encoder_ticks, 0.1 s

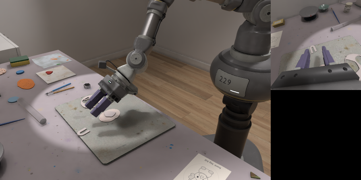R joints 40 69 35 87 21 -24 126, 728 -191 825, 79 -14 -60, -18 -98 0, 42. Torso joints 105. Camera 1061 412 1290, -57 -65 -50, -75 66 0
2503,2833,2448,3033,2284,1776,3482,42,105

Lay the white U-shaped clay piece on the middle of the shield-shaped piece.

2520,2895,2488,2927,2186,1899,3446,42,105
